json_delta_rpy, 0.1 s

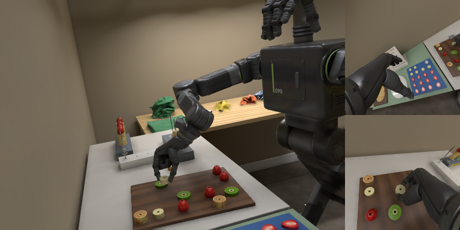R 551 -35 81, 29 24 -93, 65 -76 0, 13, tips 15 27 124, 16 67 125, 7 44 65, -10 41 58, -21 40 52. L 363 329 483, 0 0 -100, -100 1 0, 96, tips 15 12 123, 21 -106 124, 4 -106 125, -13 -107 122, -28 -104 102. Base. Camera 785 761 480, -33 -91 -23, -92 37 -13

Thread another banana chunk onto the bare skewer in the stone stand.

{"right": {"position": {"x": -4.3, "y": -20.1, "z": 10.3}, "grip": 0.00}}
